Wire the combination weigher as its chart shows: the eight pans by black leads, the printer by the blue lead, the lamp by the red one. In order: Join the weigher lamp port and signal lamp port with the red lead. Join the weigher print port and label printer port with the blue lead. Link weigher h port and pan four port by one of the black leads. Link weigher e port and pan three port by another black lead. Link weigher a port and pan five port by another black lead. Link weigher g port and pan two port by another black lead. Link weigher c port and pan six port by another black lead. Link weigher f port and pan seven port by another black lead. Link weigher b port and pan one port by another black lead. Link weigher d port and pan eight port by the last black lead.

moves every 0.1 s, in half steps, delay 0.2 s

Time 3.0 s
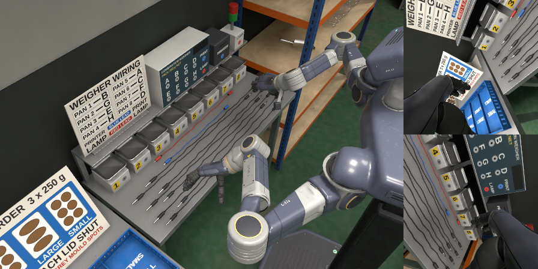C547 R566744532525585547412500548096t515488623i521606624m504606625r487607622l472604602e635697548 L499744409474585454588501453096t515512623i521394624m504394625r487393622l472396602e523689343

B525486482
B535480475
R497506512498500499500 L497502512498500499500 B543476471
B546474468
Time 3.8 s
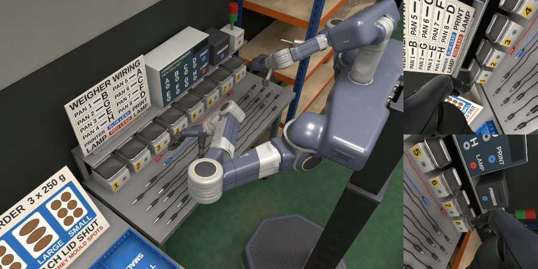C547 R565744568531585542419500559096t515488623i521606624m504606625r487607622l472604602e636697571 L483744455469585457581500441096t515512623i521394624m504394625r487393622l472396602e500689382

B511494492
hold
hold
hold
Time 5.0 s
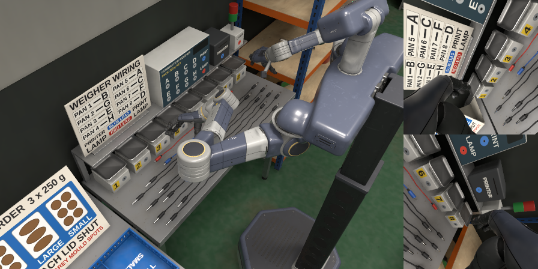C547 R567744578533585541422500562096t515488623i521606624m504606625r487607622l472604602e638697581 L480744468467585459578500438096t515512623i521394624m504394625r487393622l472396602e492689399

R500522500e497522501 L502522501e499522502
R501536498e500536500 L503536499e502536501
R503542499e500544500 L501542498e500544500
R503538499e500542500 L501538498e498542499
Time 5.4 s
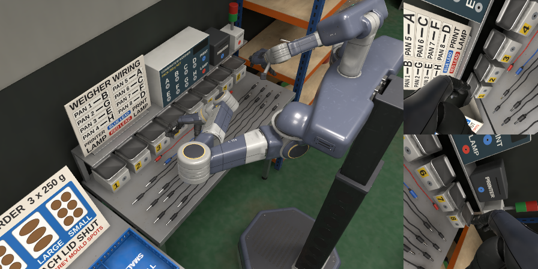C547 R567748578533585541422500562096t515488623i521606624m504606625r487607622l472604602e638699581 L480747469467585459578500438096t515512623i521394624m504394625r487393622l472396602e492691399

R501530498e498532499 L501528498e502534501
Re496516500 L501514498
hold
hold
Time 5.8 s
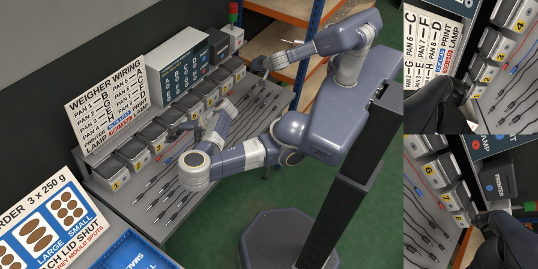C547 R567755578533585541422500562096t515488623i521606624m504606625r487607622l472604602e638708581 L480755468467585459578500438096t515512623i521394624m504394625r487393622l472396602e492700399

hold
L503500499
R503500499
Lt514491502i501494498m500497500
Lt545464498i502482491m500486497r499494498l499499499
Lt559434481i504473484m500477494r498484493l497496498
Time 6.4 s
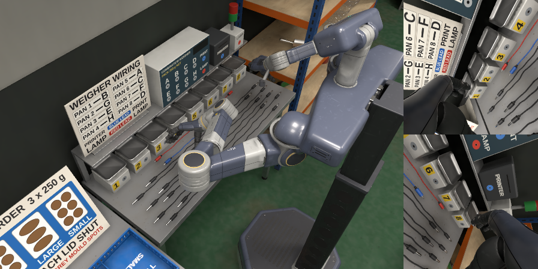C547 R567755578533585541422500562096t515488623i521606624m504606625r487607622l472604602e638708581 L480755469467585459578500438096t515512623i521394624m504394625r487393622l472396602e492701399

Lt541414461i505470477m500466485r496469483l493489492
Lt502418453i503480483m500472484r497475485l489481483
Lt480446468i502490489m501479484r497481484l492487488
Lt480477487i501496495r498491491
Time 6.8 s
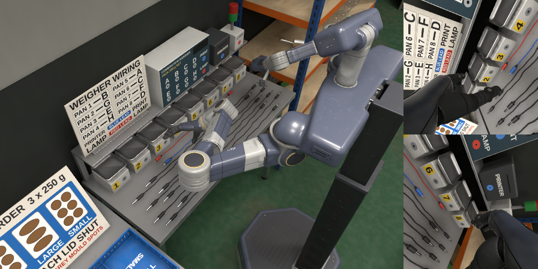C547 R567755578533585541422500562096t515488623i521606624m504606625r487607622l472604602e638708581 L480755469467585459578500438057t580436598i526365606m504363615r485369610l467389598e492701399

Lt490496501i501500500m500502502r499496495l499500500
Lt495506509i502509508m500542522r500516512l499505504
Lt491513515i502520515m500594508r504571520l505540516
Lt482518515i502519513m501601461r507602485l514575497
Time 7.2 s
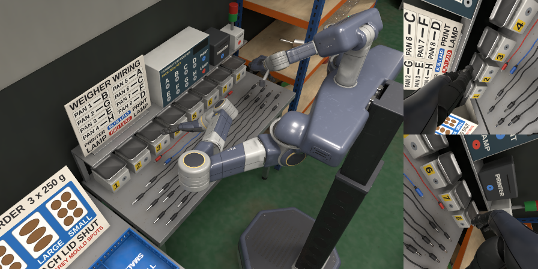C547 R567755578533585541422500562096t515488623i521606624m504606625r487607622l472604602e638708581 L480755469467585459578500438027t558399577i527362603m504352607r482357600l461381590e492701399

Lt480515510i501518509m501565442r507583449l516572463
Lt484510503i501508503r503535442l505541451
Lt493506501i500506501l505509469
Lt498503501i500498498m500500493r500499490l504499491
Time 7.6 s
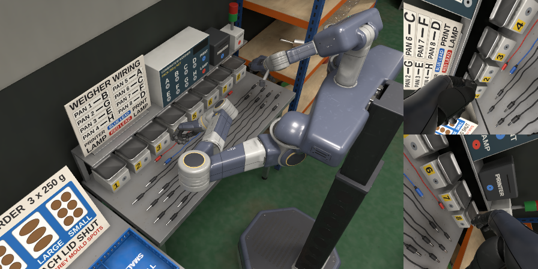C547 R567755578533585541422500562096t515488623i521606624m504606625r487607622l472604602e638708581 L480755469467585459578500438000t538417594i528390622m505461575r490463578l473463576e492701399

Lt499502501m500499495r500500497l501499496
Rt514509502i501506498m500503500 Ll501498497
Rt545535498i502518491m500514497r499507498l499501499
Rt559566481i504527484m500523494r498516493l497504498 Ll500500499
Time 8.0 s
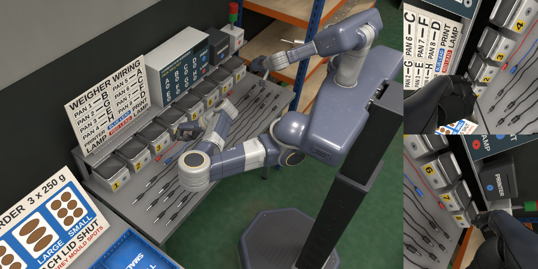C547 R567755578533585541422500562096t515488623i521606624m504606625r487607622l472604602e638708581 L480755469467585459578500438000t533421595i528390621m505460564r490463559l478463556e492701399

Rt542586461i505530477m500534485r496530482l493511492
Rt502582453i503520483m500528484r496524485l490519483
Rt480554468i502510489m501521484r497520485l492513488
Rt481524486i501504495r499509492
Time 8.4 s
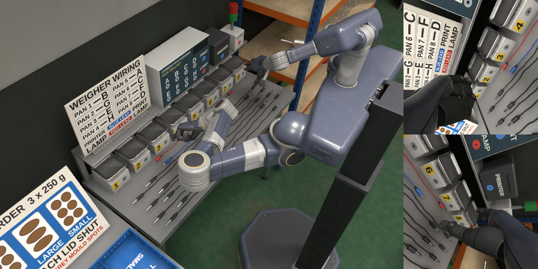C547 R567755578533585541422500562057t581564597i526635606m504637615r485630610l467611598e638708581 L480755469467585459578500438000t533422595i528390621m505460564r490463559l478463555e492701399

Rt489506499i501500500m500498502r500504496
Rt494494509i502491508m500458522r501480513l499495504
Rt490486515i502480515m500406508r504425517l505460516
Rt482481516i502481513m501399461r507398480l514425497
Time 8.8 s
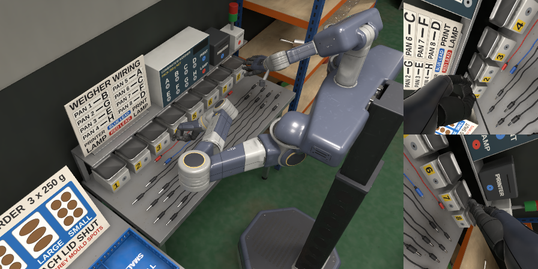C547 R567755578533585541422500562027t558601577i527638603m504648607r483642600l461619590e638708581 L480755469467585459578500438000t533422595i528390621m505460564r490463559l478463555e492701399

Rt480484510i501482509m501435442r506422445l516427462
Rt486489506i501491503r503468447l505460450
Rt492497499i500494501l505491468
Rt498498501i500502498m500500493r500500493l504501491
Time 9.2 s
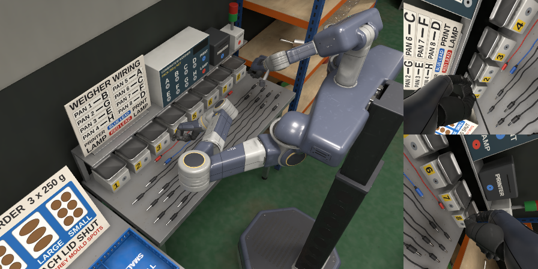C547 R567755578533585541422500562000t537582594i528610622m505539575r490537575l473537576e638708581 L480755469467585459578500438000t533422595i528390621m505460564r490463559l478463555e492701399

R501502498t499499500i500504497m500501495r500501495l501501496 L501500498
R493512503497500505500i501505497 L497512501506500499500
R483526508492498514500t500499499i501504497l500500498 L493526503514502497500
R472544515486496522500t500499499i501504497l500501499 L487544506521502492500
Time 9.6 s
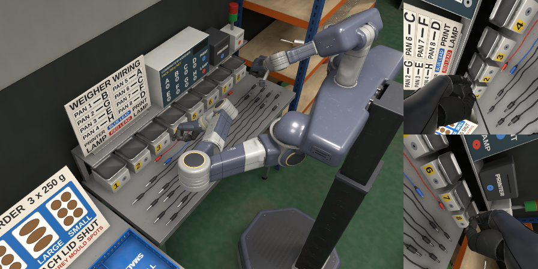C547 R567756578532585541422500562000t533579595i528606624m505540564r490537560l478537556e638708581 L480755469467585459578501438000t533422595i528390621m505460564r490463559l478463555e492701399

R462556519485496528500i500504497 L484560511528502489500
R458562521483496532500i500504497e535554482 L481566512532504490500e533554447
R457564523483496532500i500504497e534554479 L480566509534504491500e539552449
R456566522483496532500i501504497e528560475 L480566509532504490500
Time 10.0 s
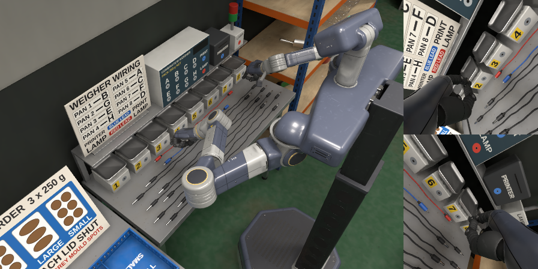C547 R559767581516593532421493561000t533578594i528606624m505540564r490538558l478538554e644717579 L477767471472593475578506437000t533422595i528390621m505460564r490463559l478463555e495709392

R455568519481496531500i501504497e523564472 L481568512532504490500
R457570520482496529500i501504497e513560472 L480570513531504491500
R459572524486496526500e504554474 L479570515530502490500
R464576527491498518500e489550479 L475572517523502493500
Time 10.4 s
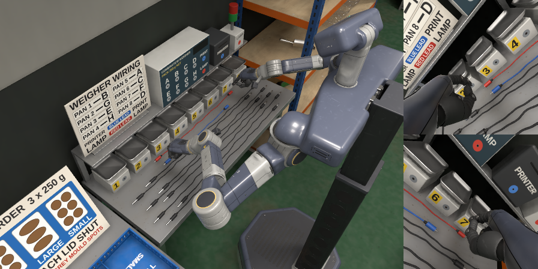C547 R548782585495598518422484561000t533578594i528606624m505540564r490538558l478538554e650730574 L472782475480598499577515438000t533422595i528390621m505460564r490463559l478463555e504721382

R469580528i500504497e475544484 L472576518514502497500
R475574522i500504497e470536488 L475574517
R479562515501500503500e474530489 L479566515
R487548509i501504497 L487552509
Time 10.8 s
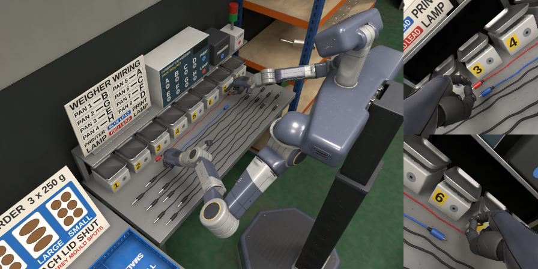C547 R540799591485598513423480561000t533578594i528606624m505540564r490538558l478538554e647740570 L466799479484598512577520439000t533422595i528390621m505460564r490463559l478463555e510734381

R492540505i501504497 L495540504
R493530503i501504497 L499528502
R497520501 L500518500
R509510494i500504497 L508508495
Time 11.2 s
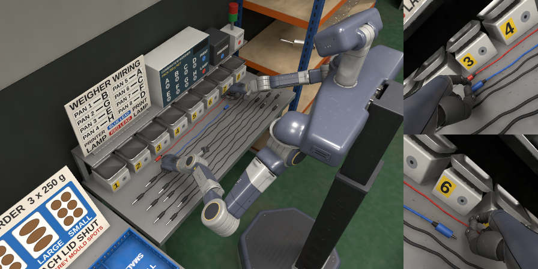C547 R537810593484598513423480561000t533578594i528606624m505540564r490538558l478538554e643746567 L464810481484598513577520439000t533422595i528390621m505460564r490463559l478463555e511741385

R521502485i500504497 L515500488
R528502485i500503497 L520498484i500501500
R529502492i501503497 L521498485
R530500505i501501497 L521498485
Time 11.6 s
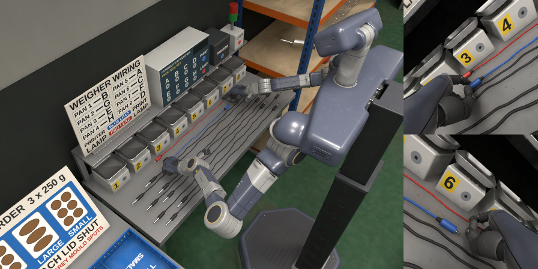C547 R539811591483598513423479561000t533578594i528608623m505540564r490538558l478538554e644748565 L465812480484598513577521439000t533422595i528389621m505460564r490463559l478463555e513744385

R531498515 L517498487
R532498517i500500501e522480507 L510490492
R530498512 L498476499e485480498
R530498505 L484466507e471470505
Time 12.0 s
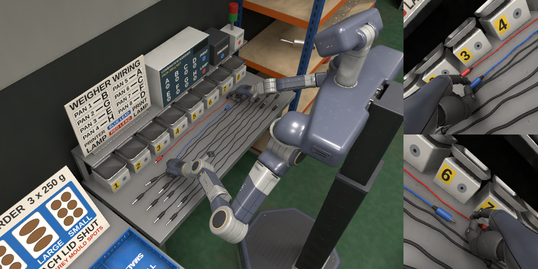C547 R545812593483598513423479561000t533578594i529610620m505540564r490538558l478538554e650748563 L469811477484598513577521439000t533422595i528390621m505460564r490463559l478463555e517745381

R525498497 L473464516e462468516
R515488498 L455474526e455472531
R506478499 L440486536e451476545
R502466501501500498500 L444500533e462486545
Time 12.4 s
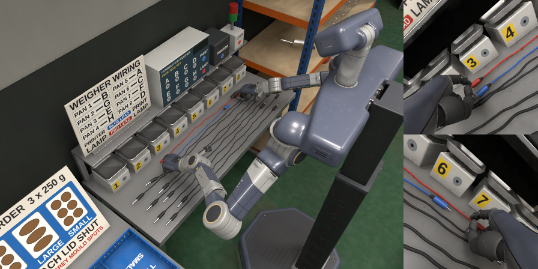C547 R551811594483598513423479561000t533578594i529610622m505540564r490538558l478538554e655745563 L465805480484598513577521439000t533422595i528390621m505460564r490463559l478463555e512739382

R501458503504498498500 L459512524e478498536
R502460501509494494500 L477522514e491510525
R500470500514488490500 L490528505e500518519
R499478502520484487500 L495526504e503518514
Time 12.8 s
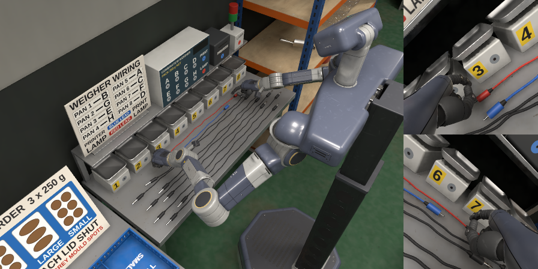C547 R551804594485598515422479559000t533578594i529610622m505540564r490538558l478538554e657741565 L454806486484598512577520439000t533422595i528390621m505460564r490463559l478463555e504736391

R498482503522484483500 L497520501e504514509
R498484503522484483500 L509510494e509512496
R499484502524482484500 L521502485e515510483
R499482497524482484500 L527498484e517510480
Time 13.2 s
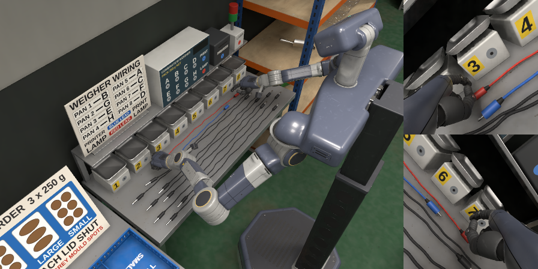C547 R551799596493596528414480547000t533578594i529610622m505540564r490538558l478538554e654735570 L453811487484598513577520439000t533422595i528390621m505460564r490463559l478463555e504739394

R501482498524482484500 L528496489e514510485
R499484502524482484500 L531498500e512512496
R500484504522484483500 L533502511e511516502
R501484503522484483500 L531502507e511514502
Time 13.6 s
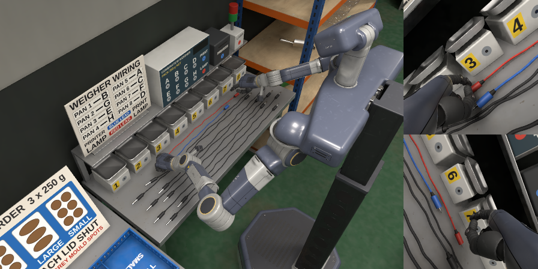C547 R551795596499589545406484531000t533578594i529610622m505540564r490538558l478538554e652730573 L458811485484598513577521439000t533422595i528390621m505460564r490463559l478463555e508741390

R502486501525482483500 L525500497e510510495
R502484501525482483500 L516490493e504500493
R501484503522484483500 L505478496e493488496
R501486503517486487500 L499464502e485478498
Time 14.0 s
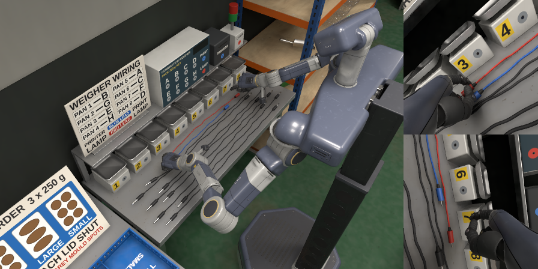C547 R551792598503580560402492516000t533578594i529610622m505540564r490538558l478538554e648724576 L464811486484598513577520439000t533422595i528390621m505460564r490463559l478463555e511744389

R500490500513490491500 L500460504499500502500e481474500
R501496498508494495500 L501472503499502502500e486480500
R503498499 L503488499
hold
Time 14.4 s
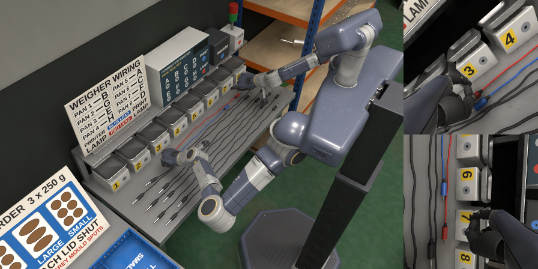C547 R551789599504571570400500506000t533578594i529610622m505540564r490538558l478538554e645719578 L464804486483598512576521439000t533422595i528390621m505460564r490463559l478463555e508741388

hold
hold
hold
hold
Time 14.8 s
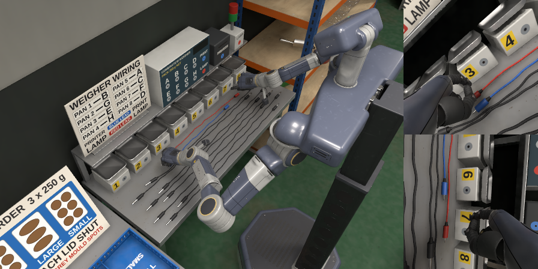C547 R551789599504571571400500505000t533578594i529610622m505540564r490538558l478538554e645719579 L464803486483598512576521439000t533422595i528390621m505460564r490463559l478463555e508740388

L500488500493506507500
L500478500485512512500
L500478500480514516500
L501482498478516519500
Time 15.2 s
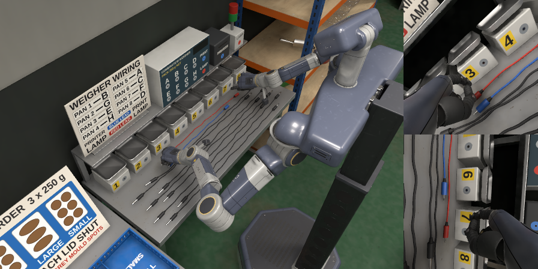C547 R551789599504571570400500506000t533578594i529610622m505540564r490538558l478538554e645719579 L464802486480598509573521435000t533422595i528390621m505460564r490463559l478463555e507739388

L499482497478518519500
L498482499478518519500
L499482497478518519500
L501482498478518519500e478466517
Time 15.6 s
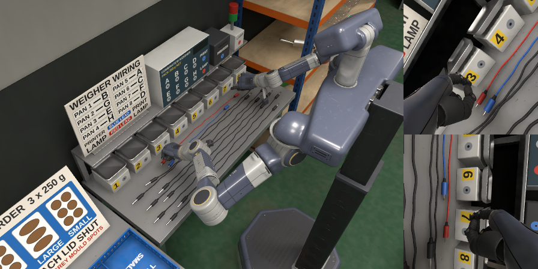C547 R551789599504571570400500506000t533578594i529610622m505540564r490538558l478538554e645719579 L463798485467594497562519424000t533422595i528390621m505460564r490463559l478463555e502733390

L498482499479516518500e478464517
L500484500479516518500e481470519
L501484498478518519500e484474518
L499484497478518519500e485474517
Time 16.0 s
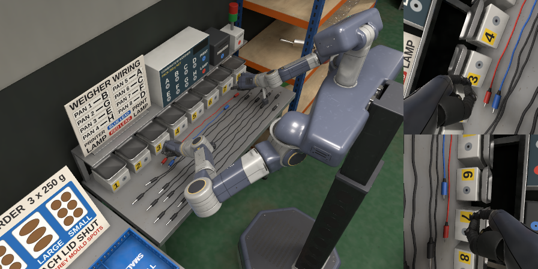C547 R551789599504571570400500506000t533578594i529610622m505540564r490538558l478538554e645719579 L462794485453587487549514414000t533422595i528390621m505460564r490463559l478463555e498726394

L499484497478518519500e485472521
L501484498481516519500e487474518
L501488498483512515500
L500492500488510511500
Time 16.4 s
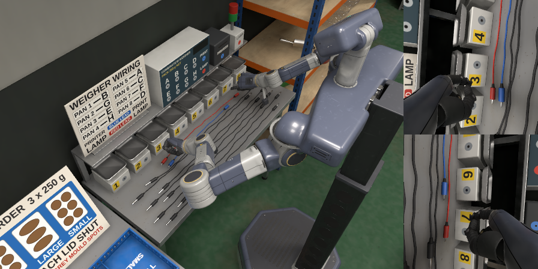C547 R551789599504571570400500506000t533578594i529610622m505540564r490538558l478538554e645719579 L461790485438576481535505406000t533422595i528390621m505460564r490463559l478463555e495720397

L501496498
L501498498
L501498498500500500500
hold
